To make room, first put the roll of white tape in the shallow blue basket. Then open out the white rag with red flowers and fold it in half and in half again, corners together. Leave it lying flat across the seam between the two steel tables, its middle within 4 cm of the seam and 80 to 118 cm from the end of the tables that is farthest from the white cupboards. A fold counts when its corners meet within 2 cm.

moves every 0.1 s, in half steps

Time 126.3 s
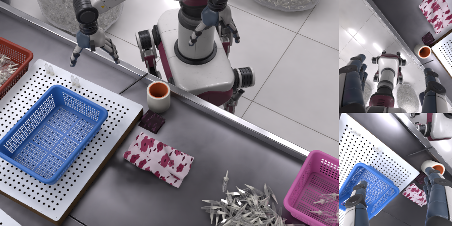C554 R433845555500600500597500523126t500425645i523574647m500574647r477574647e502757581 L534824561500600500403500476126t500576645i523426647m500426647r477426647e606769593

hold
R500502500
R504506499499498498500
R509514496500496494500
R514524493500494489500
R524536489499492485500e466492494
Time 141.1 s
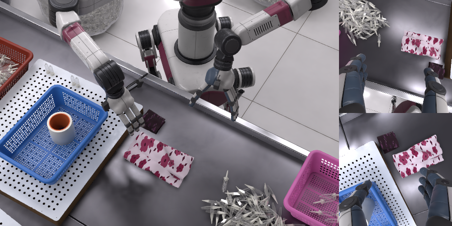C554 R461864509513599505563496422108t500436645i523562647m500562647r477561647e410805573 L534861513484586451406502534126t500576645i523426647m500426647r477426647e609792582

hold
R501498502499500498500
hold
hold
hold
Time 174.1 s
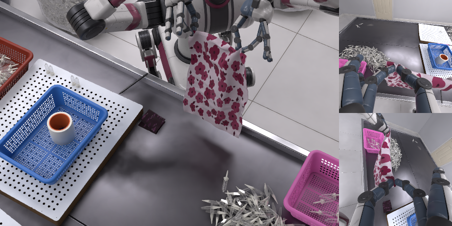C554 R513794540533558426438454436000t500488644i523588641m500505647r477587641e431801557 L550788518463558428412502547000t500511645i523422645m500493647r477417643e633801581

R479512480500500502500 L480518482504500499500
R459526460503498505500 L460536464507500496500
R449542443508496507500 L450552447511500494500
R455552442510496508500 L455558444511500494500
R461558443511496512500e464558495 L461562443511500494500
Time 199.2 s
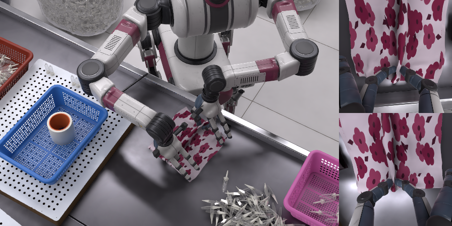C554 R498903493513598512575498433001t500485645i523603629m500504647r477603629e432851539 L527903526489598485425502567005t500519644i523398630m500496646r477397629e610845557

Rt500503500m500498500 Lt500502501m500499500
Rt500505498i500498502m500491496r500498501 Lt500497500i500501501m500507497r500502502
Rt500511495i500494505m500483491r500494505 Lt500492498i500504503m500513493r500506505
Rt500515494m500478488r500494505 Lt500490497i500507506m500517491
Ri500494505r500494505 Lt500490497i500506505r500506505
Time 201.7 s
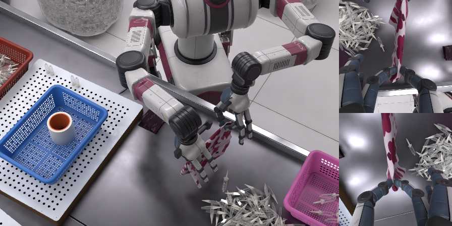C554 R514865468510599505574496433000t500486645i523578645m500503647r477578645e467829530 L544865501480593469424505565001t500517644i523423645m500499645r477420645e620829562

Rt500508497i500499501m500488494r500499500 L500502500
Ri500501500m500489495r500501500
hold
Rr500502499
R498504500i500501499 L498504500
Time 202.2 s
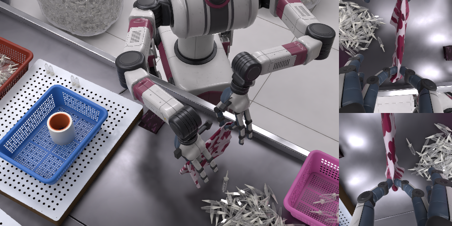C554 R514865468510599505574495433000t500486645i523579645m500503647r477579645e467829530 L544866501480593469424505565001t500517644i523423645m500499645r477420645e620829562

hold
L498502500
hold
hold
hold
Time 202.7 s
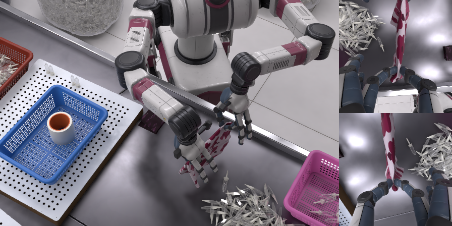C554 R514866468510599505574495433000t500486645i523580644m500503647r477580644e467829530 L544866501480593469424505565001t500517644i523423645m500499645r477420645e620829562

hold
hold
hold
hold
hold
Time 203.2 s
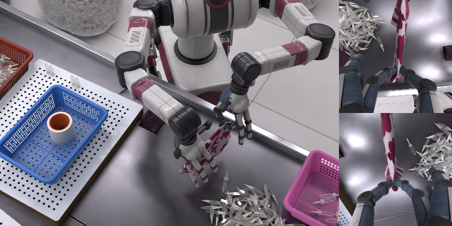C554 R514866468510599505574495433000t500486645i523580644m500503647r477580644e467829530 L544866501480593469424505565001t500517644i523423645m500499645r477420645e620829562

hold
hold
hold
hold
hold
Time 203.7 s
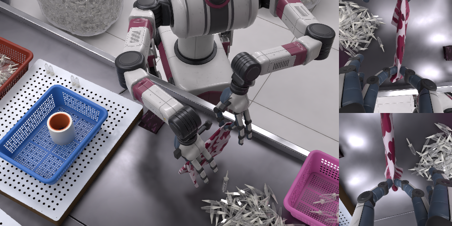C554 R514866468510599505574495433000t500486645i523580644m500503647r477580644e467829530 L544866501480593469424505565001t500517644i523423645m500499645r477420645e620830562

hold
hold
hold
hold
hold
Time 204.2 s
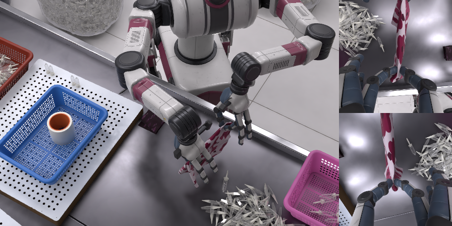C554 R514866468510599505574495433000t500486645i523580644m500503647r477580644e467829530 L544866501480593469424505565001t500517644i523423645m500499645r477420645e620830562

hold
hold
hold
hold
hold
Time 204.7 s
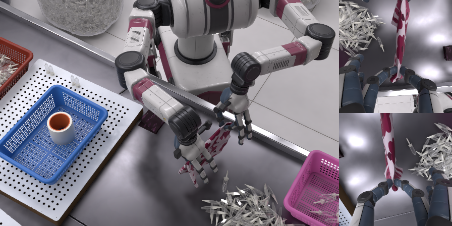C554 R514866468510599505574495433000t500486645i523580644m500503647r477580644e467829530 L544866501480593469424505565001t500517644i523423645m500499645r477420645e620830562

R488526511 L488526511502500498500
R476552521500500498500 L476550521503500495500
R463562528501500496500m500488494e420542509 L463560528505500493500
R458552533501500494500t500509496i500499501m500486493r500499500e417540513 L458552533503500493500
R452542543501500494500t500511496m500484492r500499501e413534523 L454544542503498493500
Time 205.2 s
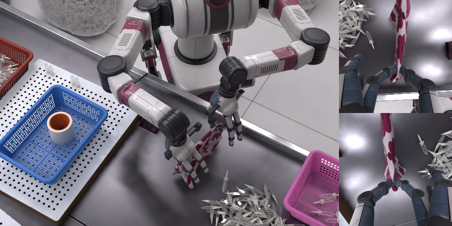C554 R507878475513599504574493433000t500486645i523580644m500503647r477579644e452836531 L536878508484595472424507565001t500517644i523423645m500499645r477420645e617833560

R448538546499502494500t500512495m500483491r500499501e412528529 L448536546502498491500e461512488
R446532546499502494500t500513495i500499501m500481490r500499501e415524534 L446532546502498491500e455508489
R446532546499500494500t500514494i500499500m500479488e420524539 L444532546500498492500
R448530544499500494500r500499500 L448532544501500494500
R452534543499500496500t500512495i500499500m500482490r500499500 L454534542503500493500
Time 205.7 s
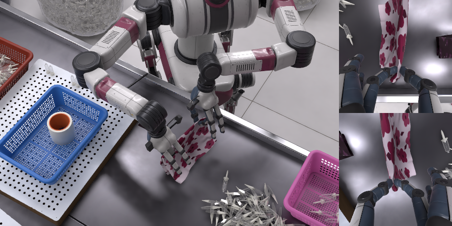C554 R494885486518598502573488433000t500486645i523578645m500503647r477578645e430842541 L524886519491596472424512564001t500517644i523423645m500499645r477420645e605834557

R460538535499500496500t500509497i500499500m500487494r500499500 L460538535503498493500
R463540530499500496500t500507497i500501500m500489495 L463538530501498494500
R465538530499500496500r500501500 L463538530501500494500
R466538532499500496500r500502499 L465538530501500494500
R465540530i500501499r500502499 L465540530503500493500
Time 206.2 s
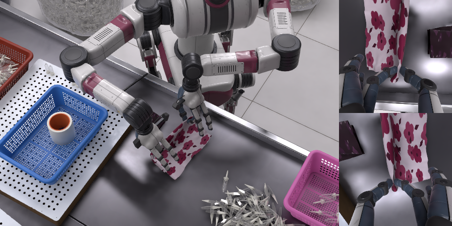C554 R484897495521598500572484433000t500486645i523579645m500503647r477579645e417847551 L513897528498596474424516563001t500517644i523423645m500499645r477420645e594837556

R469538527498502498500 L469536527501500494500
R481524518500502498500 L479522519
R493508508500500498500r500501500
R500500500i500501500
L502502500502500500500
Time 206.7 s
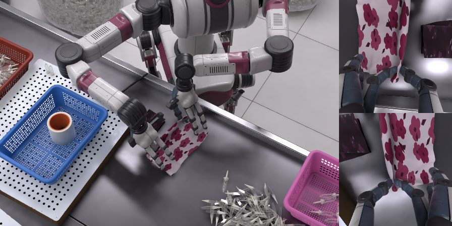C554 R480901498522597499572483433000t500486645i523580644m500503647r477580644e412848556 L510901531500596474425517563001t500517644i523423645m500499645r477420645e588839556

hold
R500500500 L500500500
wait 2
R500498500 L500498500
hold
L500498500
